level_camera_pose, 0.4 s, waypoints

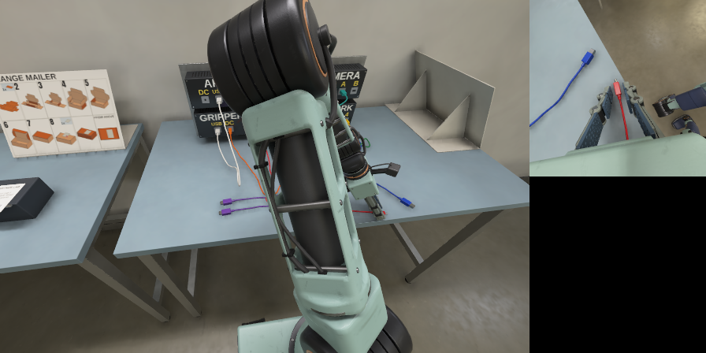R 342 534 393, 57 81 -8, -13 0 -99, 26. Base. Head -8 45. Camera 558, 0 71 71, 100 0 0
R585634348557581492487500401026 B500500500 E500500

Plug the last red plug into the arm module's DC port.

R586634349557582493488499401016 E500501
